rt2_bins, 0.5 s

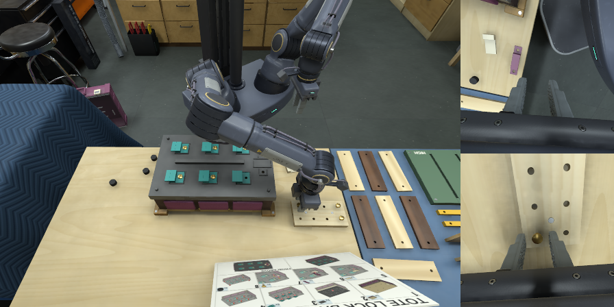R 558 -154 42, 0 0 -100, 81 -59 0, 32. L 318 22 202, 0 0 -100, -90 44 0, 30. Base. Camera 692 -527 770, -49 33 -81, 57 82 -1

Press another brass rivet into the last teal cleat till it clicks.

0 128 128 131 128 128 128 234 128 128 128 128 128 128 185 128 128 128
